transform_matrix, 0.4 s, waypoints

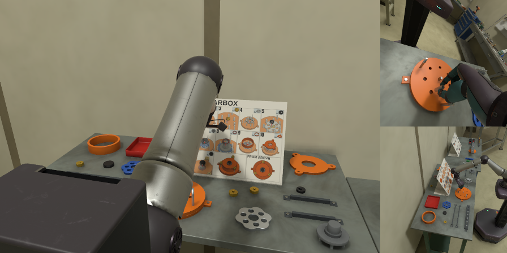R 563 93 78, 0 0 -100, -88 48 0, 0, tips 15 35 124, 16 57 126, 7 45 63, -10 42 56, -22 42 51. Base. Camera -259 -172 586, 89 26 -36, 28 -96 -1
matrix: -0.477 -0.879 -0.001 0.563 -0.879 0.477 0.001 0.093 -0.001 0.002 -1.000 0.078; gripper: 0.000; thumb: 0.015 0.035 0.124; index: 0.016 0.057 0.126; middle: 0.007 0.045 0.063; ring: -0.010 0.042 0.056; little: -0.022 0.042 0.051
base: 0.000 0.000 0.000

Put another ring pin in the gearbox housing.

matrix: -0.473 -0.881 0.001 0.568 -0.881 0.473 0.000 0.084 -0.001 0.000 -1.000 0.071; gripper: 0.001; thumb: 0.016 0.047 0.120; index: 0.018 0.046 0.122
